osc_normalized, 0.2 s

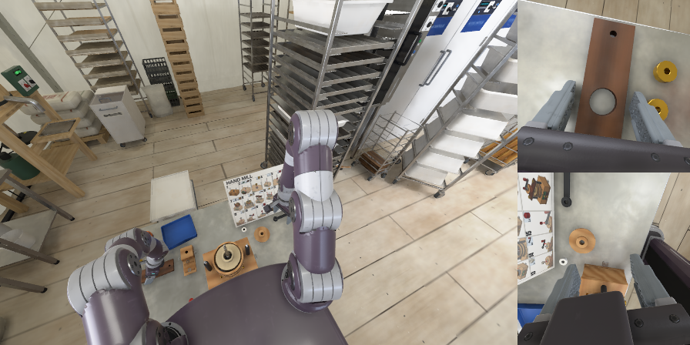R 334 -281 281, 0 0 -100, -94 -35 0, 68. L 427 382 21, 1 53 -85, 100 -2 0, 72. Base. Camera 17 -31 977, 63 -27 -73, -39 -92 0

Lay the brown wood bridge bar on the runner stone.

[0.000, 0.000, 0.000, 0.000, 0.000, 0.000, -0.45, 0.000, 0.000, 0.000, 0.000, 0.000, 0.000, 0.32, 0.000, 0.000, 0.000]
